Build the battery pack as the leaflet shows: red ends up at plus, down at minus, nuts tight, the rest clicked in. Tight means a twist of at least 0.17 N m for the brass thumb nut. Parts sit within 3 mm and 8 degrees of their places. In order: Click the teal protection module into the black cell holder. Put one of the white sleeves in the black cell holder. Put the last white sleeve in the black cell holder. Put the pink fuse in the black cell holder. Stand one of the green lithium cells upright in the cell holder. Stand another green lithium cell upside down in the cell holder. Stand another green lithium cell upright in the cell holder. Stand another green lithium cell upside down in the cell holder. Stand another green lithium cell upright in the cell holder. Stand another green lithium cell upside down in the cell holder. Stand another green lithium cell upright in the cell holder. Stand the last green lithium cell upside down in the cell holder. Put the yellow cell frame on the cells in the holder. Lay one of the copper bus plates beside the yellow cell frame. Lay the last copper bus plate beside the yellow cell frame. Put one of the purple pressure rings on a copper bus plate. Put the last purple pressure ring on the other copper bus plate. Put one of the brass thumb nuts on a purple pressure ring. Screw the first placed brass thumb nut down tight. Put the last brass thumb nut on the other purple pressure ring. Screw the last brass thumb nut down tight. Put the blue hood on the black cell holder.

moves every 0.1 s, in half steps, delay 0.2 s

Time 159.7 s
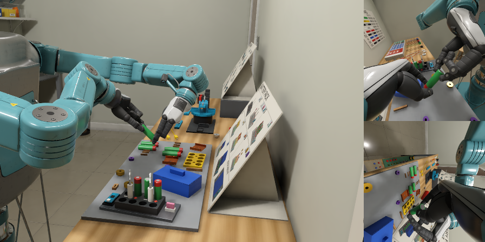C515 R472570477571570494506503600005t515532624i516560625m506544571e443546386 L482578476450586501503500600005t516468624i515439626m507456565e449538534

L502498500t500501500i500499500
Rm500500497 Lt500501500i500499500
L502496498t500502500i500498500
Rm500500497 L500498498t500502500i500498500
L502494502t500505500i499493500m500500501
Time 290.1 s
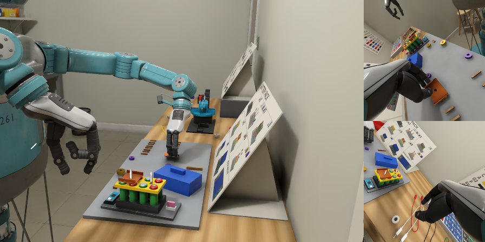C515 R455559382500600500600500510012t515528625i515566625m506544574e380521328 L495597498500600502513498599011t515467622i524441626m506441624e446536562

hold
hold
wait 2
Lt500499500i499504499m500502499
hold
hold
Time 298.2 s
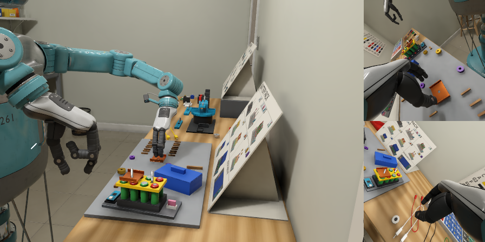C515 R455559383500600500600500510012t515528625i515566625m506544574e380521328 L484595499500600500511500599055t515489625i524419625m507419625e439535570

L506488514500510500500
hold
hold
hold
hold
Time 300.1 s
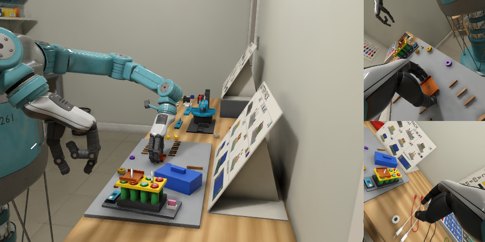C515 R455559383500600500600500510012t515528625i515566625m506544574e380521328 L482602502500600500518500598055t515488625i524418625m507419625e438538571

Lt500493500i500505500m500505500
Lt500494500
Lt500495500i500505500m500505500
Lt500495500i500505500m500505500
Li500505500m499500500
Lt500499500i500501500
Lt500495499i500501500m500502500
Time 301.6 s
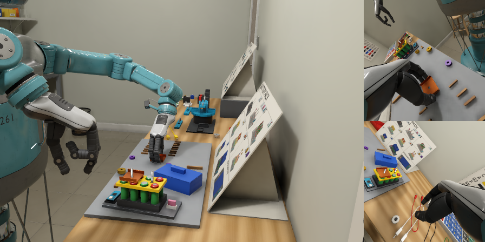C515 R455559382500600500600500510012t515528625i515566625m506544574e380521328 L482602502500600500518500598044t515484625i523424625m506424625e438539571

L503450440
L503450414500502500500
L503452400e545478443
L503456394500504500500e547478431
L503460392e545480425
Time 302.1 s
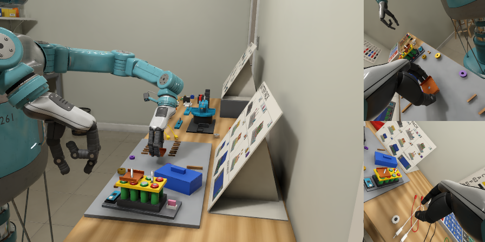C515 R455559383500600500600500510012t515528625i515566625m506544574e380521328 L482593491500600500519500598044t515484625i523425625m506425625e443535566

L503462390e541484419
L503464390498502500500e535484414
L503464390498504500500e531484406
L503468390e525484402
L504470388500502498500e519486398
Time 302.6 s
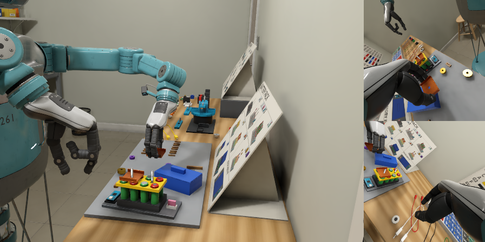C515 R455559383500600500600500510012t515528625i515566625m506544574e380521328 L483582463500600500521500598044t515484625i523425625m506425625e454529545

L504474388500502498500e511488392
L503484396e503494396
L503494412498502498500e497498408
L503502448
hold
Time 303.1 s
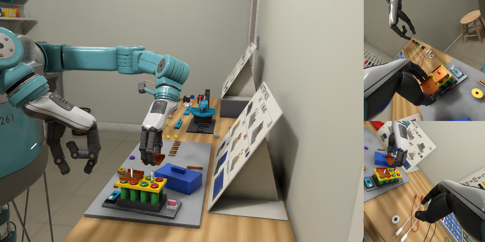C515 R455559382500600500600500510012t515528625i515566625m506544574e380521328 L484575434500600501523499597044t515484625i523425625m506425625e458526518

hold
L500500502
hold
hold
hold
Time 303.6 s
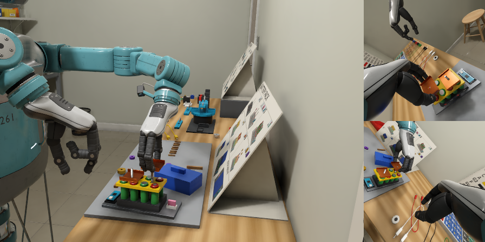C515 R455559383500600500599500510012t515528625i515566625m506544574e380521328 L484575427500600500524500597044t515484625i523425625m506425625e458526511

L500506498502506506500
L498512496502510510500
L496518494500508508500
L498520498
hold
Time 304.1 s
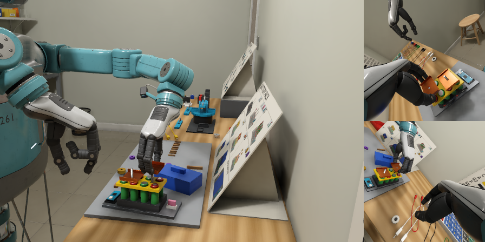C515 R455559382500600500600500510012t515528625i515566625m506544574e380521328 L484577427496600501528500596044t515484625i523425625m506425625e457528508

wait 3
L500500500
hold
hold
L498514500
L498526500
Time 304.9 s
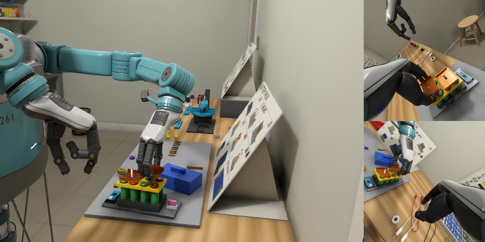C515 R455559383500600500600500510012t515528625i515566625m506544574e380521328 L484579427496600501529501596044t515484625i523425625m506425625e457530507

L500526500
L500518500
hold
Lt502492499i501503500
hold
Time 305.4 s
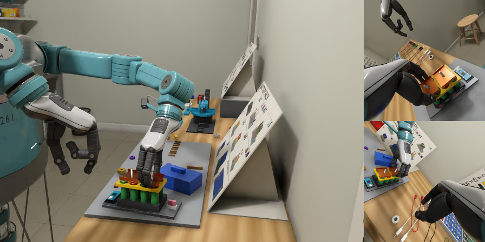C515 R455559383500600500600500510012t515528625i515566625m506544574e380521328 L484584427496600501529501596044t515484625i523425625m506425625e457533507

L500502500
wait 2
L500500500t500496500i500502500m500502500
Lt500500501i499500500m500501500
L500498500t500501500i500499500m500499500
L500498500t500501500i500498500m500498500
L500498500t500502500i500497500m500497500
L500496500t500503500i500497500m500497500
L500480500t500504500i500496500m500496500
L500466500t500502500
L500472500
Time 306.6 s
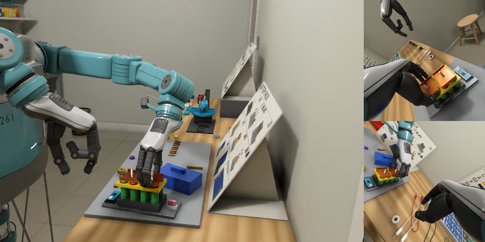C515 R455559383500600500600500510012t515528625i515566625m506544574e380521328 L484584427496600501529501596050t515487625i524421625m506421625e457532507

hold
L500498500t500500499
hold
hold
Li499499500
Lt500505501i498493501m499511495
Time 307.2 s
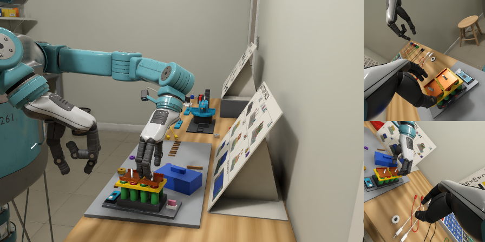C515 R455559383500600500600500510012t515528625i515566625m506544574e380521328 L484579427496600501529501596055t515489624i524418625m506418625e457530508

Lt500514501i495484501m498530479
Lt500520500i494480499m499535461
Lt500518498i494485497m501524458
Li495492497m501509475
Lm501503491
Lm501500495
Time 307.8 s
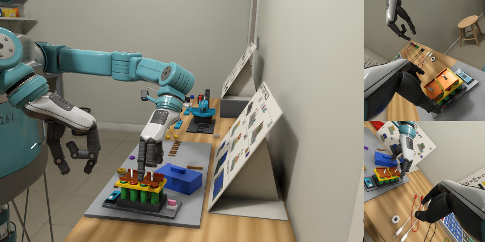C515 R455559383500600500600500510012t515528625i515566625m506544574e380521328 L484579427496600501529501596067t515508624i518398625m505455587e457530508

hold
Lm500499497
hold
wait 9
L500490500t500497501i500509502
L500478502t500492501i500515502
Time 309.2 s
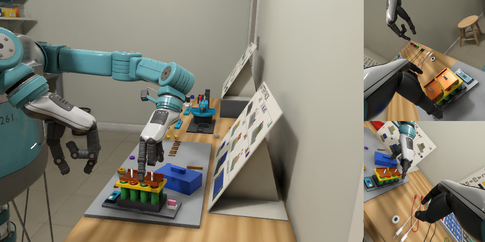C515 R455559383500600500600500510012t515528625i515566625m506544574e380521328 L484579427496600501529501596072t515512623i515394623m506456574e457530508

L502470512500494500500t500489501i500517496e504476520
L504472526500488500500t500489501i500513492
L507482540500482500500t501490498i501511485
L507496550502480500500t500489492i501511487
L507506554502478500500t500488484i501510491
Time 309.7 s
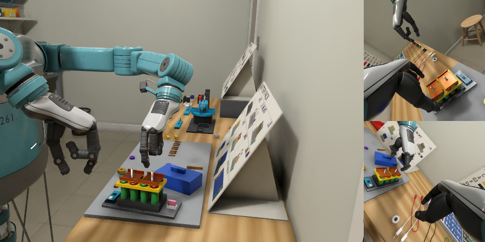C515 R455559382500600500599500510012t515528625i515566625m506544574e380521328 L484573430496600500523501597049t515500625i515416619m506456574e458526512

L507512554500478498500t500490485i501509497
L507516554500478498500t501490489e495494566
L505518554500478500500t501489496i500504500e493494562
L505520554500478500500t500494500i500501500e491496558
L507520552500478500500t500500499i501504499m500500499
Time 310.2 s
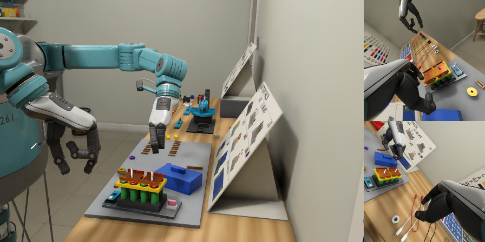C515 R455559383500600500599500510012t515528625i515566625m506544574e380521328 L486575444497600500504500600024t516482607i517430608m506456574e458525529

L507520552500478500500t500503499i500501500m499500500
L507522554500478500500t501498499m500500501
L507524554500478500500m500500501
L507524554502478498500t501496500
L505524554502478498500t500499500i500502500m500500499
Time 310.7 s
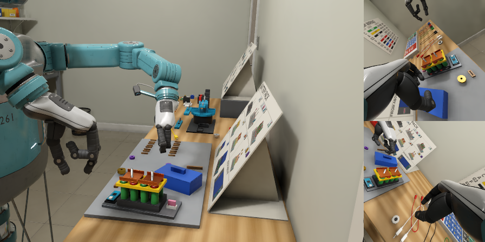C515 R455559382500600500599500510012t515528625i515566625m506544574e379521328 L488581458497600500483500599019t517478606i517432608m506456575e455525544

L507522552500478498500t500498499i501504498m500500498e481494542
L507526554500478500500t500499500i500501500m500500499
L507526554502478500500t500499500i500498500m500500501
L505528554502478500500m500500501
L507526552500478498500
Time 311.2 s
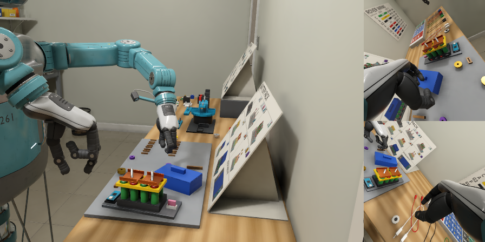C515 R455559383500600500599500510012t515528625i515566625m506544574e379521328 L490586471499600500466500594014t517475606i518434607m506457573e450525556

L507528554500478498500
L507528552500478500500
L505526550502478500500
L505522544502482500500e484500522
L504514528500488498500
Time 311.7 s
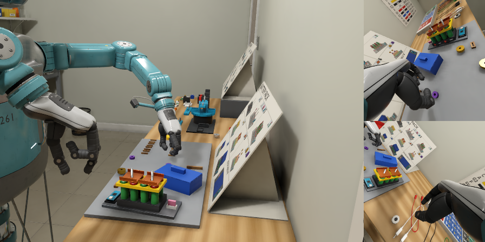C515 R455559383500600500599500510012t515528625i515566625m506544574e380521328 L492594486499600500446500584015t517474606i517432607m506457574e444527565

hold
L500500500500500500500
hold
hold
hold
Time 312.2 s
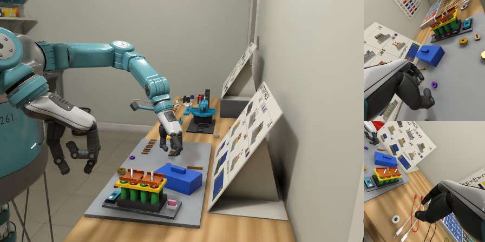C515 R455559383500600500600500510012t515528625i515566625m506544574e380521328 L492597491500600500440500580015t517474606i517432607m506457574e441527569

hold
L498522490
L494542482500498500500
L496548486
L498536494
L498526498
L500518498
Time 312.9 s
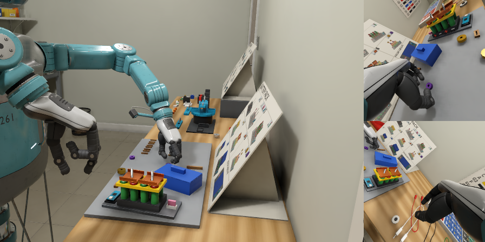C515 R455559382500600500600500510012t515528625i515566625m506544574e380521328 L492603488499600500439500580015t517474606i517432607m506457574e443530566

L500510500
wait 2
Li499500501
Lt500495500i500504501
hold
Li500504500
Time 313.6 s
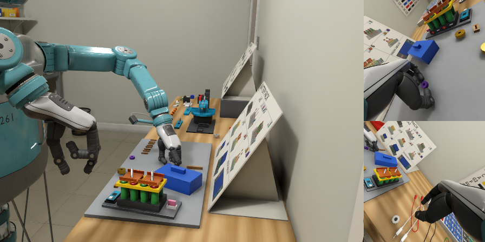C515 R455559383500600500599500510012t515528625i515566625m506544574e380521328 L492607488500600500439500580015t517474606i517432607m506457574e443532565

Li500505500
Lt500499500
Lt500499500i500504500
Lt500498500i500504500
Lt500497500i500504500
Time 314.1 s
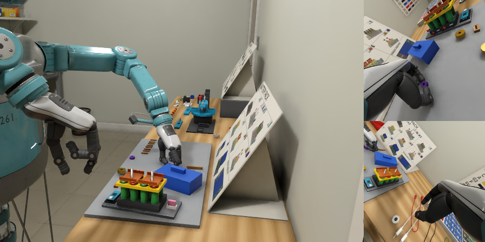C515 R455559382500600500600500510012t515528625i515566625m506544574e380521328 L492607488500600500439500580007t517469606i518437607m506457574e443532565

Lt500501500i500501500
Lt501499499i501502499m500500498
Lt501498498m500500497
Lt501497499i501503499m500500497
L500496502t500497499m500500497
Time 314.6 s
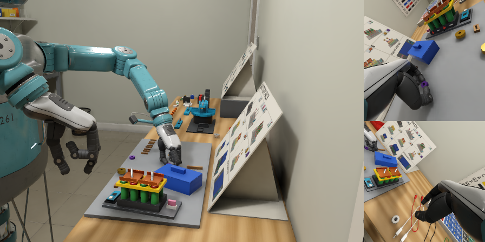C515 R455559382500600500600500510012t515528625i515566625m506544574e380521328 L492607488500600500439500580006t517469606i518439607m506457574e443532565

L500484500i500504499m500500497
L496464488m500500497
L488442470500496500500m500500497
L481436444500494500500m500500497e516470480
L473440420500492500500m500500497e529472458
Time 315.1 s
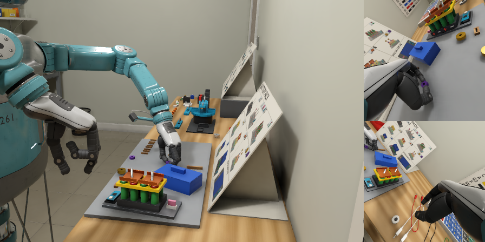C515 R455559383500600500600500510012t515528625i515566625m506544574e380521328 L491604487500600500439500579004t518467606i518440607m506456569e443531566

L467450404500490500500e537478438
L465456398500488500500
L463464397500488500500
L463468395500488500500
L463470395500488500500e531486400
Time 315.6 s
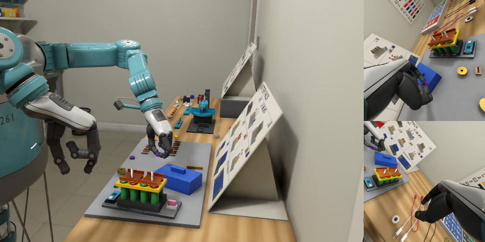C515 R455559383500600500600500510012t515528625i515566625m506544574e380521328 L484589467500600500433500574004t518467606i518439607m506456565e450525554

L463472393500488500500e525486396
L465474398500488498500e517488396
L467480406500490498500e507488400
L475486430498492500500
L486492466
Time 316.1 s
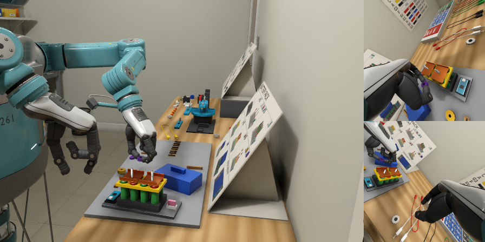C515 R455559382500600500600500510012t515528625i515566625m506544574e380521328 L475582440500600501425499566004t518467606i518439607m506456565e458522529

hold
hold
hold
hold
hold
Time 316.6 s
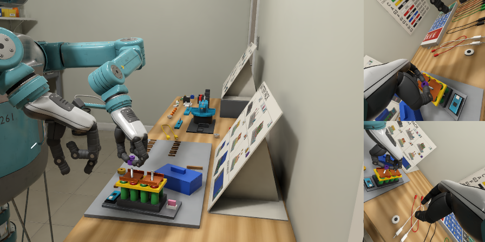C515 R455559383500600500599500510012t515528625i515566625m506544574e380521328 L472580431500600500423500564004t518467606i518439608m506456565e458521519

hold
L502508500
L502516500
L500522500
L500522502
L500514500
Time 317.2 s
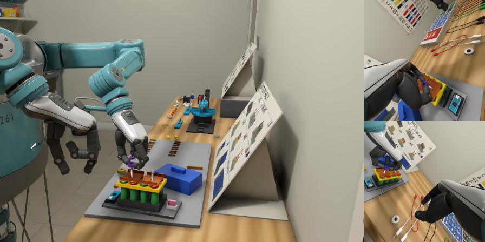C515 R455559382500600500600500510012t515528625i515566625m506544574e380521328 L472582431500600500423500564004t518467606i518439608m506456565e458522519

hold
L500500500
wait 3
L500510500
L500520500
L500522500
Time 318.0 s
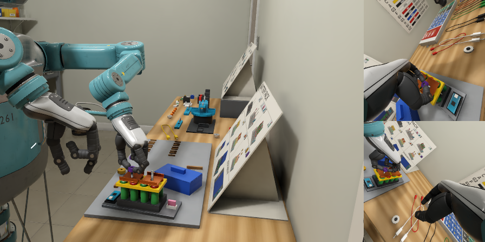C515 R455559383500600500600500510012t515528625i515566625m506544574e380521328 L472584431500600500423500564004t518467606i518439608m506456565e458524519

L500516500
hold
hold
hold
hold
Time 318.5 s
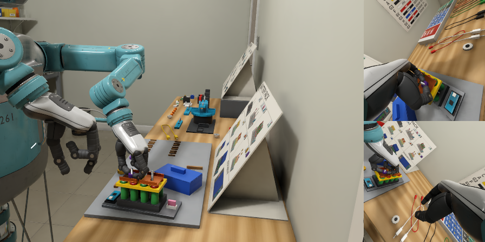C515 R455559383500600500600500510012t515528625i515566625m506544574e380521328 L472588431500600500423500564004t518467606i518439607m506456565e458527519

hold
Lt500499500i500502499
L500498500t500499500i500501500
Lt500501500i500499500
L500496500t500502500i500498500
Lt500503500i500497500
L500496500t500500499i500501500
L500478506500504500500t499505500i499495500m500500502
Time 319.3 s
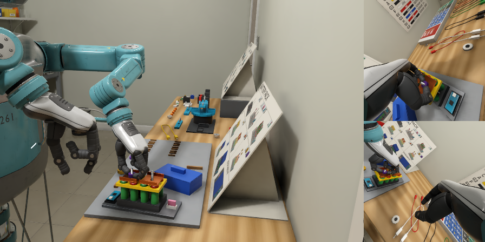C515 R455559383500600500600500510012t515528625i515566625m506544574e380521328 L472588431500600500423500564006t517468606i518438608m506456565e458526519

L498460518500508500500m500500505
L493464550500520500500m500500506e497470562
L491480580500532500500t500501500m500500506e491478598
L491498596500538500500m500500504e482492614
L489510598500540500500m500500503e475500610
